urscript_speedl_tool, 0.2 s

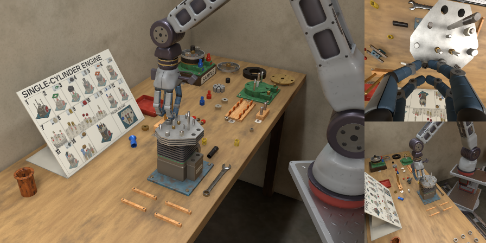R -43 573 1001, -2 100 -4, -36 -4 -93, 10, tips 19 -13 146, 18 12 146, -18 7 145, -18 -8 144. Base. Camera 761, 0 52 86, 100 0 0

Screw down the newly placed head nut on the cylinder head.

speedl(in_tool([0.011, -0.035, -0.005, 0.18, -0.03, 2.06]), a=5)
rq_move(255)
set_thumb([0.000, -0.054, 0.025])
set_index([0.000, 0.060, 0.034])
set_middle([0.000, 0.061, 0.035])
set_ring([0.000, -0.061, 0.035])
set_base([0.000, 0.000, 0.00])
